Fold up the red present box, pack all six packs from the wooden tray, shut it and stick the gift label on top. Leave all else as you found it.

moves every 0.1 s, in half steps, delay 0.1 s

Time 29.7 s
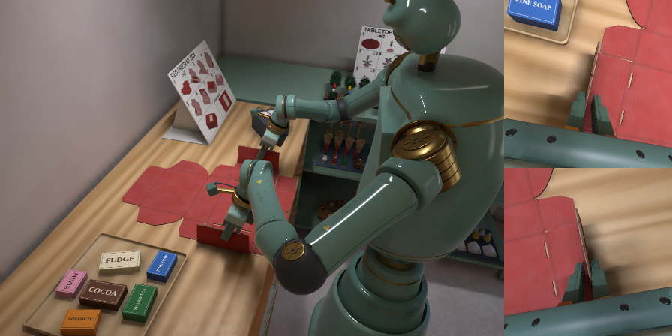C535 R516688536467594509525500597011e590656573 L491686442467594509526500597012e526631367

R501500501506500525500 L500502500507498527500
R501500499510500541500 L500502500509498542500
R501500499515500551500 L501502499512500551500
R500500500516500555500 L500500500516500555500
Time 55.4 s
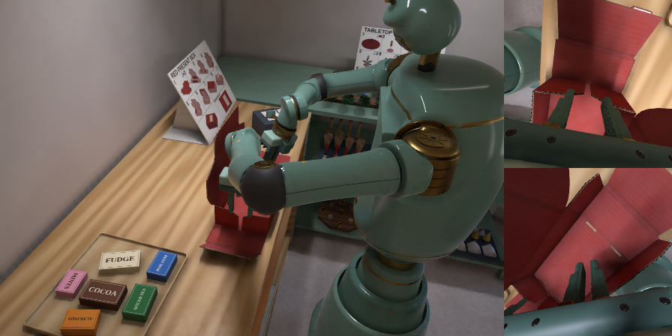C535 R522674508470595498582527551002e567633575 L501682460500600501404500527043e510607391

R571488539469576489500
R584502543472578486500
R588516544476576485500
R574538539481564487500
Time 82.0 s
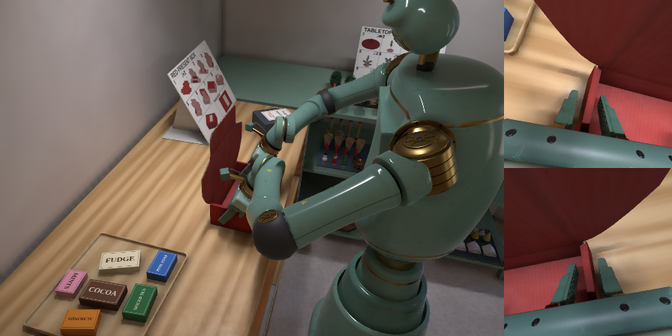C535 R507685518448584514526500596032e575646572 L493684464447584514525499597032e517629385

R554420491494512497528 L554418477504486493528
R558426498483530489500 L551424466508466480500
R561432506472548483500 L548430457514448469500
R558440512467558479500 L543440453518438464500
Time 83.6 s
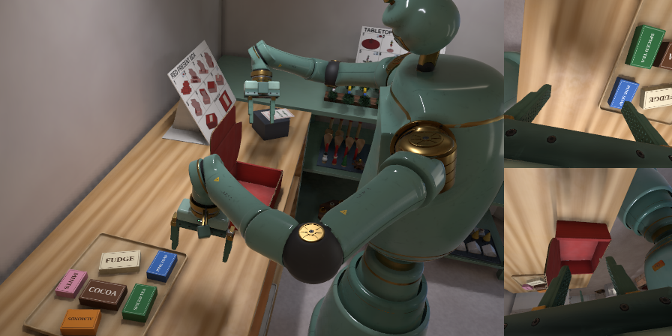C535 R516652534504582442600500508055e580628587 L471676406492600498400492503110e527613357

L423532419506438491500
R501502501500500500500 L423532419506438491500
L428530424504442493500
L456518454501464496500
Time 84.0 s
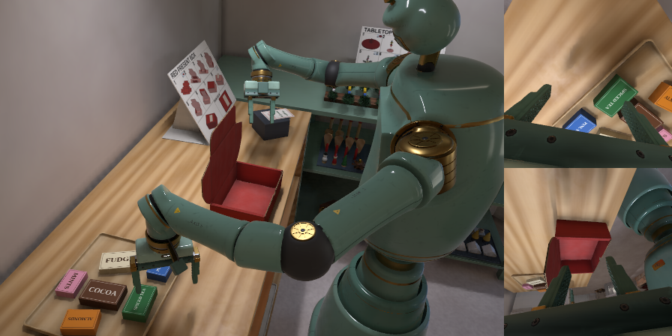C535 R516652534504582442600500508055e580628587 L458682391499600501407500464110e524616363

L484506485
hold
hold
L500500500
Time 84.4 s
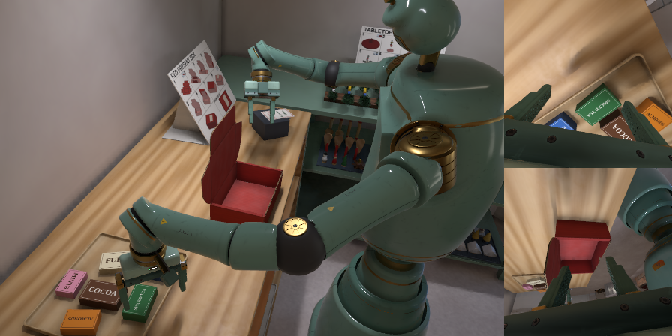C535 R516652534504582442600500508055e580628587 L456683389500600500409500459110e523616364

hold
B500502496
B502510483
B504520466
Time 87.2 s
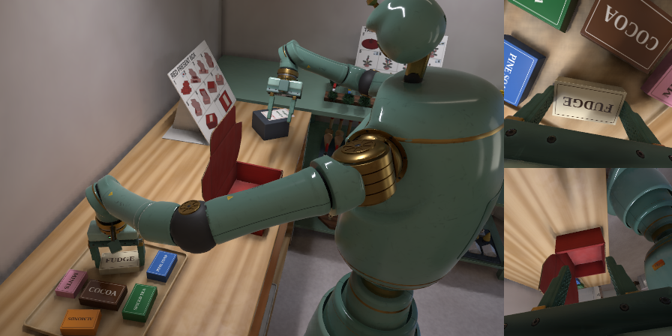C535 R530652540485582444597500474055e608628569 L426697424500600500400500490095e481622381

L500470500
L506444500
L537428497500502500500
L573428491500506500500
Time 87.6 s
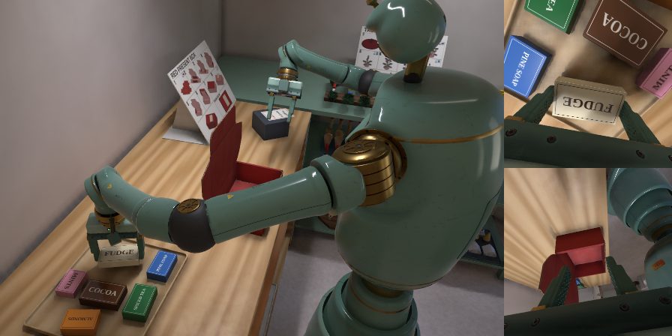C535 R530652540485582444597500474055e608628569 L429687424499600500400499491095e481618375

L603440486500508497500
L621454485500510497500
L631462486500510497500
L633462487499510496500
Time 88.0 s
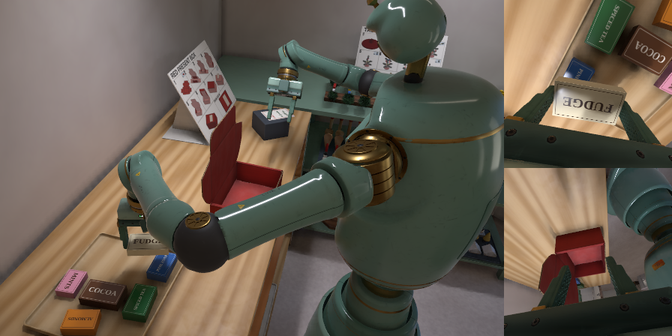C535 R530652540485582444597500474055e608628569 L457675421498600500400498498095e487611358

L631464492499510496500
L630466501500510497500
L625472527500510497500
L619478552499512496500e474498541
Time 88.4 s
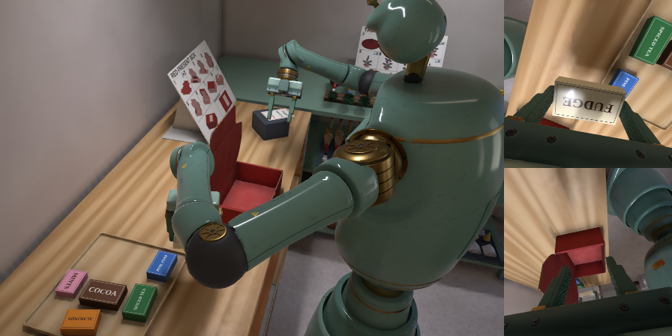C535 R530652540485582444597500474055e608628569 L483669425499600500400499505095e491608352

L611484575499512496500e454500575
L603486587499510499500e447506602
L600490592500510500500
L594492598501512499500
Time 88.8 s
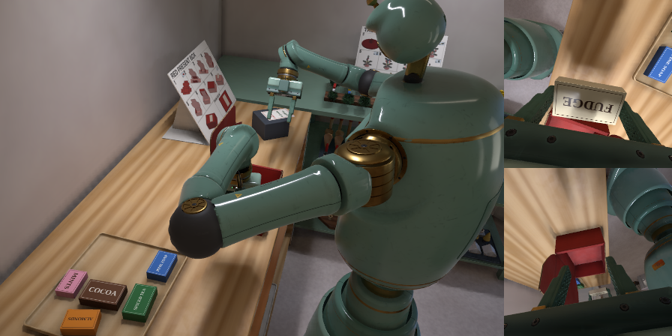C535 R530652540485582444597500474055e608628569 L502666441499600500401499512095e481609372

L572498610501512499500
L548506623501510499500
L525516628501510499500
L508520631501512499500
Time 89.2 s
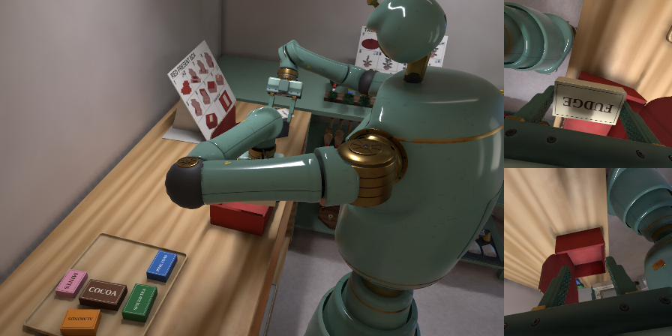C535 R530652540485582444597500474055e608628569 L513668466500600499402500520095e477611404

L500522634503510500500
L499522633504510501500e535532610
L499524633504510501500
L498522624503510500500
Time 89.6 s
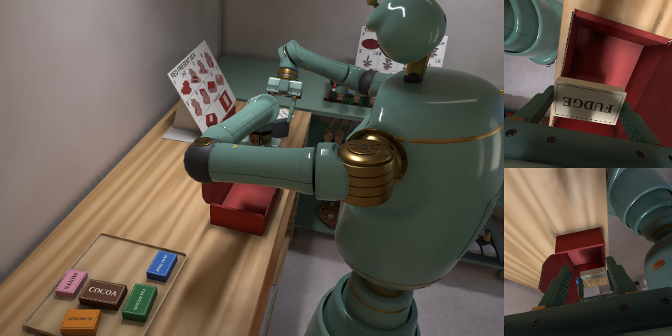C535 R530652540485582444597500474055e608628569 L512673494500600499404500528095e484617428

L499512581
L500504528
hold
hold
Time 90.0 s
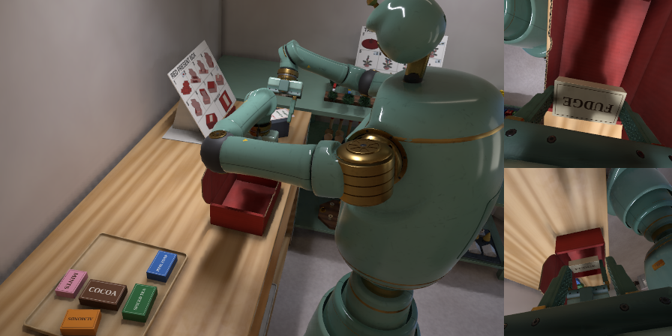C535 R530652540485582444597500474055e608628569 L512675504500600500405500530095e488618436

L503530503
L501562504
L501576501
L501574499
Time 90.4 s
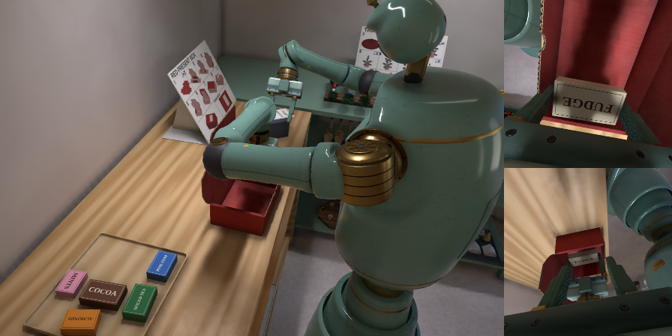C535 R530652540485582444597500474055e608628569 L512685505500600500405501530095e490625436

L501564499
L500550500
L500530500
L501512499
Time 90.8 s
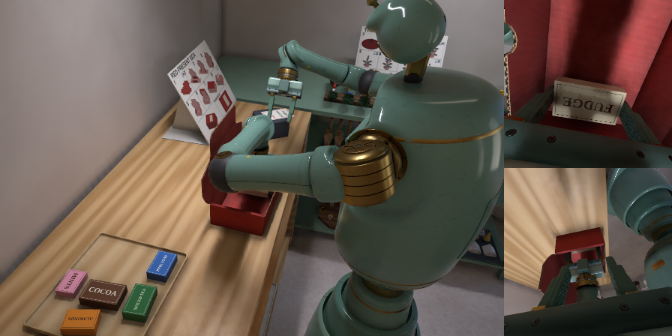C535 R530652540485582444597500474055e608628569 L512696505500600500405500530095e493632436

L501502499
L501500499500500500514
L500500500500500500510
hold
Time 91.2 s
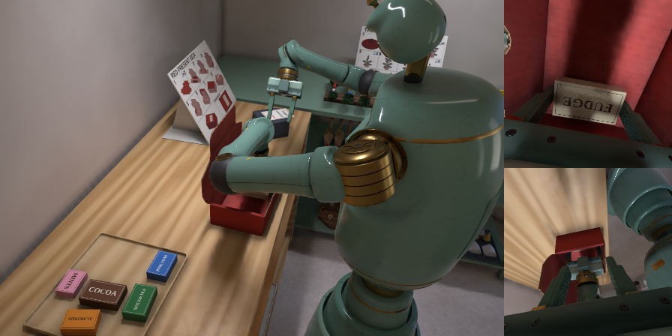C535 R530652540485582444597500474055e608628569 L512697505500600500405500530105e493632435

hold
L501490499
L501450499
L500408497500498500500
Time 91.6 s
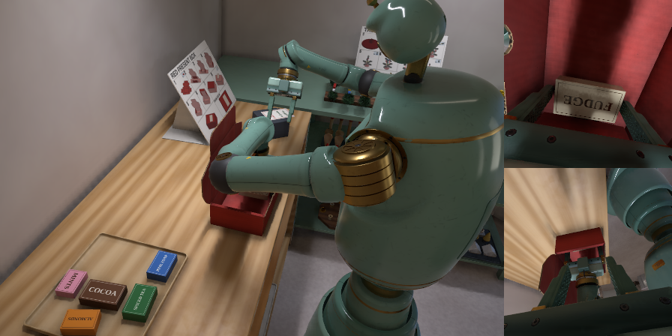C535 R530652540485582444597500474055e608628569 L512693505500600500405500530105e492630435

L498392479500494500500
L497400455501488501480
L491430415503476500500e453454426
L487458381504466499500e451472390
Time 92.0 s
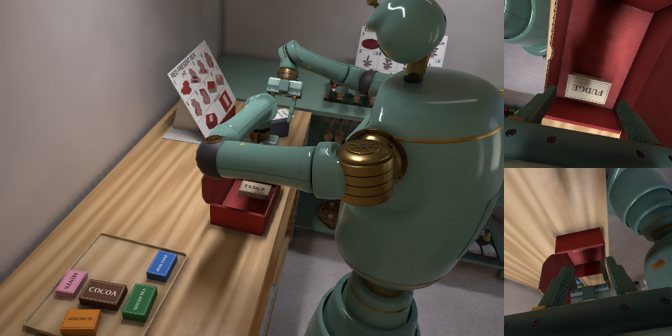C535 R530652540485582444597500474055e608628569 L511672492499600503401499517085e484617427

L486472363504460499500e456476370
L486476360504460499500
L486478363504460499500
L482478364504460499500
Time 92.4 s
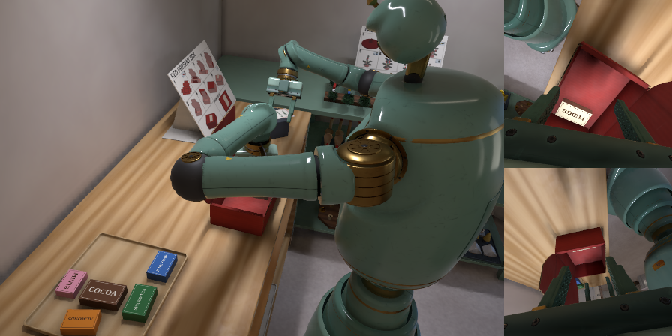C535 R530652540485582444597500474055e608628569 L508668467498600508400499492085e477612398

L460482372504458499500
L434488385503456500500
L406496408504456501500
L382502429504458504500
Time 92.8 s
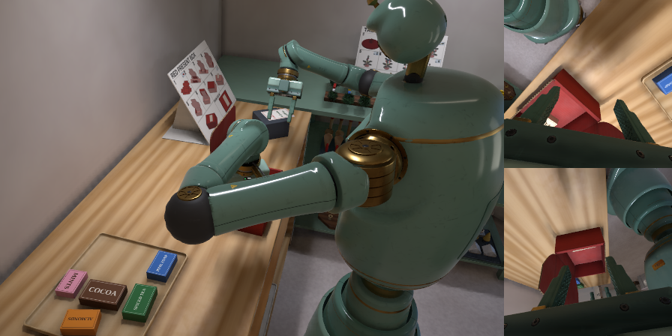C535 R530652540485582444597500474055e608628569 L492665441494599512409500458085e483608366

L371506441504458504500
L368506443504460504500
L369506445504460504500
L369508445504460504500
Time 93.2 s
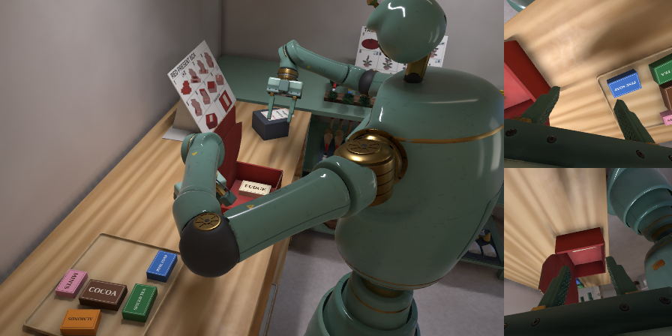C535 R530652540485582444597500474055e608628569 L467667430489599513423500436085e490607353

L369512448506460506500
L368518449504460507500
L368528452503460508500
L367536456503460508500
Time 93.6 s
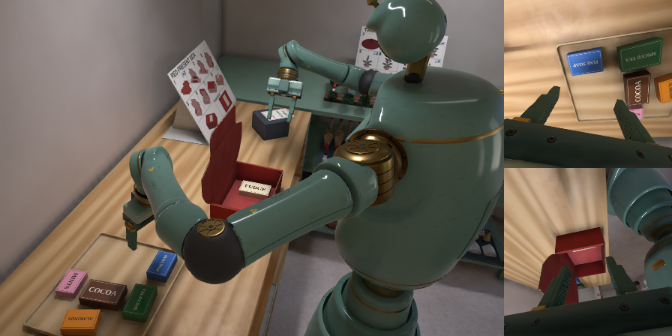C535 R530652540485582444597500474055e608628569 L436672418482598511448500414085e490608354

L369538459503460508500
L369538459503460508500
L372538459503460508500
L381536462500462508500
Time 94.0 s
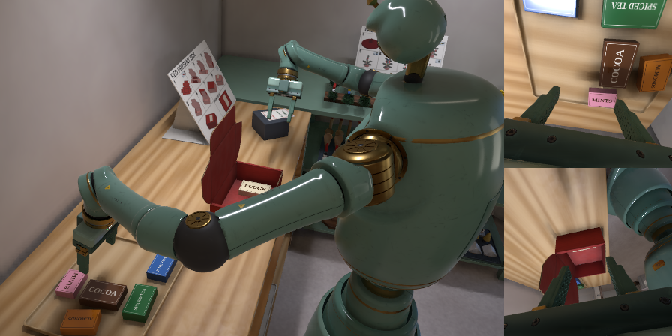C535 R530652540485582444597500474055e608628569 L412679410476597508472501404085e484614366

L423524475499476507500
L472508492500490506500
hold
L501498499
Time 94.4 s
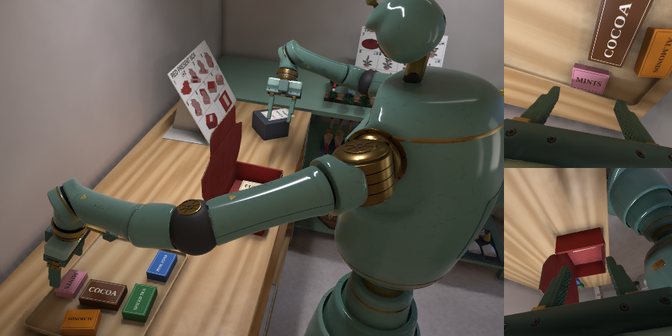C535 R530652540485582444597500474055e608628569 L402682407473596505483501402085e481616373

L500504500
L500522500
L501540501500498500500
L501550501
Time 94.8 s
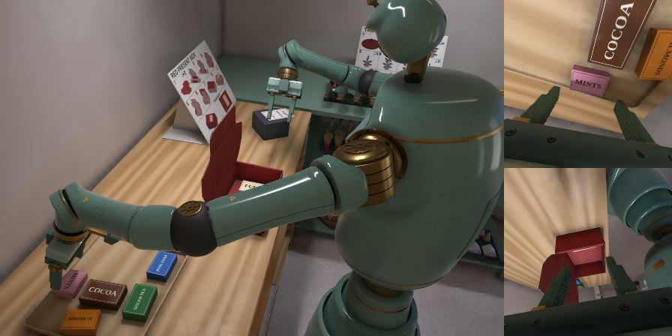C535 R530652540485582444597500474055e608628569 L402687407473596505483500401085e481618375

L500548500
L501538499
L501526499e499506510
L503514500
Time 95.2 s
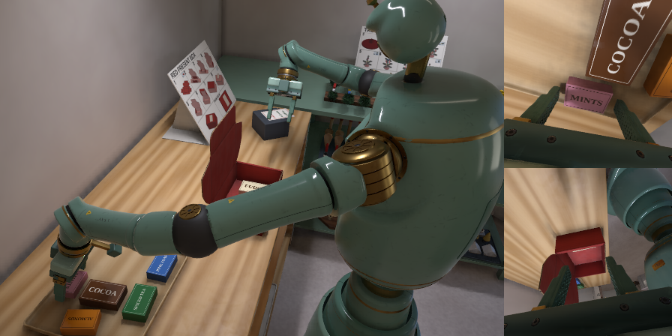C535 R530652540485582444597500474055e608628569 L402696407473596505484500401085e481622378

L501504501500500500470
hold
hold
hold
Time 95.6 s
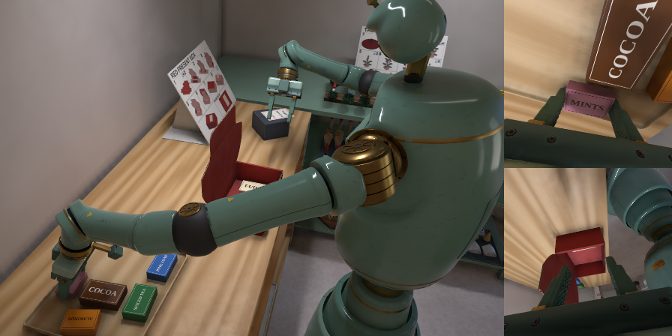C535 R530652540485582444597500474055e608628569 L402696407473596505484500401064e481622378

L501494499
L500472500
L503446503
L520428525500510500500
L542422552500522500500
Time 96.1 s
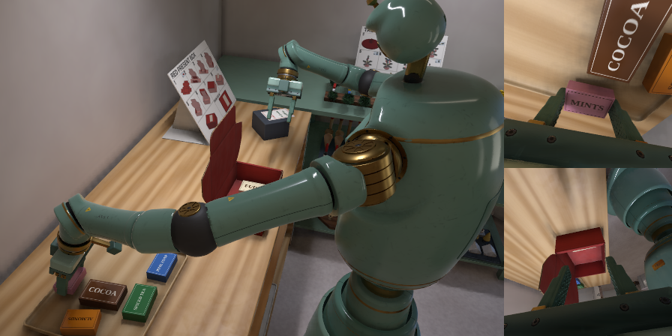C535 R530652540485582444597500474055e608628569 L403689408473596505483500401064e481617374

L562432577500532500500
L575442595500540497500
L582452600500542497500
L589456595501542499500e496482501
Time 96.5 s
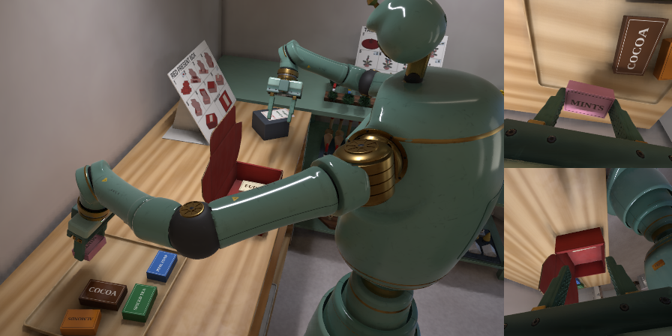C535 R530652540485582444597500474055e608628569 L416675425474596511459500409064e482613370

L604462577501544499500e503482486
L621470554500546497500e510486473
L632482528500546497500
L637490511500544497500
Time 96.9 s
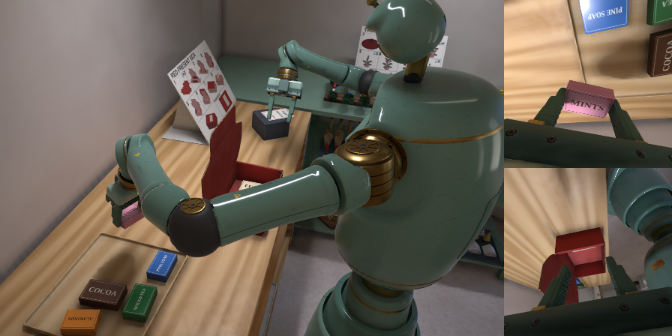C535 R530652540485582444597500474055e608628569 L438667440479596519432499426064e484610364

L640494503500542497500
L641492501500542497500
L641492501500542497500
L639494504500544497500
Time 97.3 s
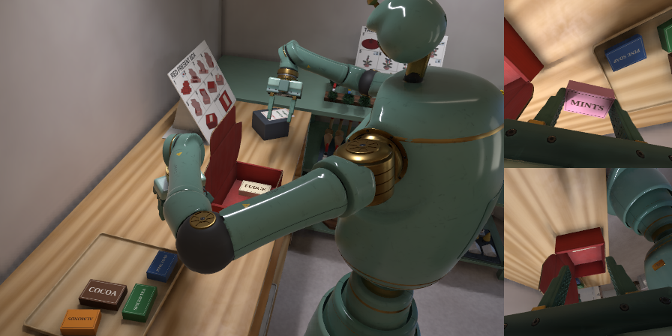C535 R530652540485582444597500474055e608628569 L468666441485596524413499451064e488609356

L632500525500546497500
L619506552499548499500
L593514585499548499500e454520598
L565520611500546497500
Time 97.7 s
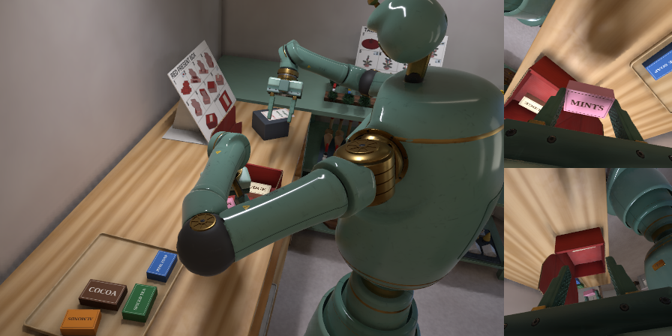C535 R530652540485582444597500474055e608628569 L494666449494596527402499483064e483612366

L544524624501544499500
L540524628501542499500
L540524628503542500500
L538524621503540500500
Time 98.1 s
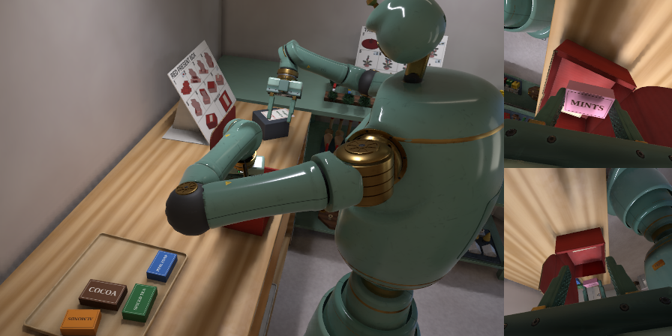C535 R530652540485582444597500474055e608628569 L503671475504596527401501515064e478618396

L525516580501526501500
L510504532
hold
hold
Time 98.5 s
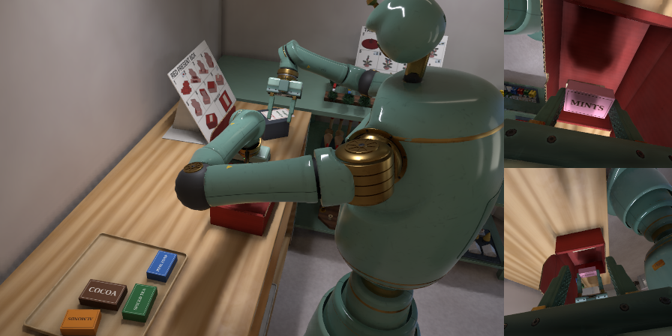C535 R530652540485582444597500474055e608628569 L507674489508596526405500530064e479620407

L500530497
L500562497
L500576497
L500574497
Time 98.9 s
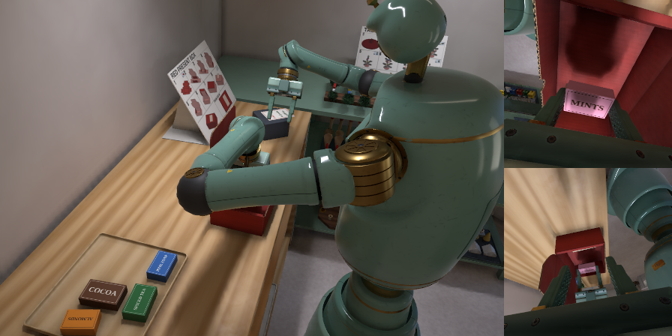C535 R530652540485582444597500474055e608628569 L507683489508596526405500530064e481627406

L501564499
L501550499
L501530499
L501512499
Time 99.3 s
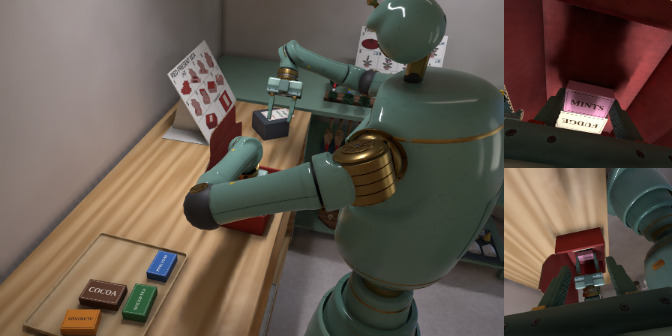C535 R530652540485582444597500474055e608628569 L507696488508596526404500530064e483633405

hold
L501500501500500500514
L500500500500500500510
hold
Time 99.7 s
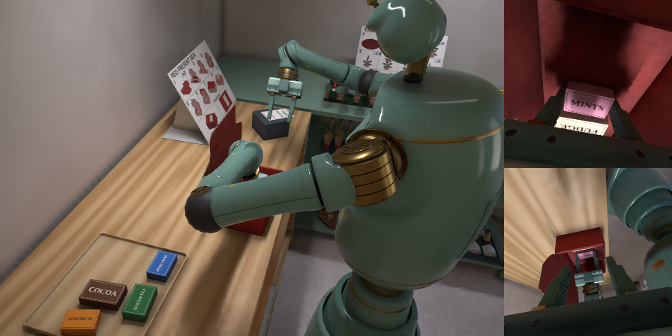C535 R530652540485582444597500474055e608628569 L507697489508596526405500530078e483633405

hold
L501492499
L501454499
L501414499
